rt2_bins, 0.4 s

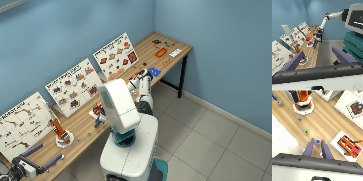R 441 -317 42, 48 13 -87, 26 -97 0, 32. L 464 96 359, -20 -89 -41, -98 20 4, 128. Base. Camera -179 499 1403, 23 -65 -72, -96 -29 -4

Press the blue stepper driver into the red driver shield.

0 135 130 115 127 127 130 191 128 128 128 128 128 128 0 128 128 128
